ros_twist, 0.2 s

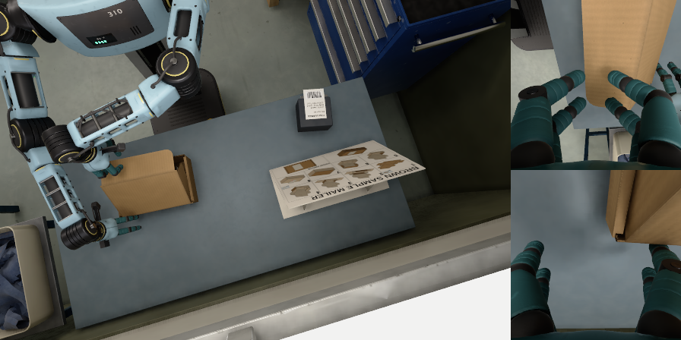R 623 -243 78, 0 0 -100, 0 100 0, 112, tips 18 -65 131, 19 66 131, -19 66 131, -19 -66 131. L 436 -136 250, 2 1 -100, 100 -7 2, 24, tips 18 21 131, 19 -19 131, -19 -20 132, -19 20 131. Base. Camera 685 236 1110, -12 4 -99, 28 96 0

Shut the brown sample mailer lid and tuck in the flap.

right_twist: {linear: {x: 0.000, y: 0.000, z: 0.000}, angular: {x: 0.00, y: 0.00, z: 0.00}}
right_gripper: {position: 0.112}
right_thumb: {thumb_x: 0.000, thumb_y: 0.000, thumb_z: 0.000}
right_index: {index_x: 0.000, index_y: 0.000, index_z: 0.000}
right_middle: {middle_x: 0.000, middle_y: 0.000, middle_z: 0.000}
right_ring: {ring_x: 0.000, ring_y: 0.000, ring_z: 0.000}
left_twist: {linear: {x: 0.051, y: -0.014, z: 0.002}, angular: {x: -0.03, y: 0.04, z: 0.00}}
left_gripper: {position: 0.059}
left_thumb: {thumb_x: 0.000, thumb_y: 0.118, thumb_z: 0.000}
left_index: {index_x: 0.000, index_y: -0.119, index_z: 0.001}
left_middle: {middle_x: 0.000, middle_y: -0.119, middle_z: 0.001}
left_ring: {ring_x: 0.000, ring_y: 0.120, ring_z: 0.002}
cmd_vel: {linear: {x: 0.000, y: 0.000}, angular: {z: 0.00}}
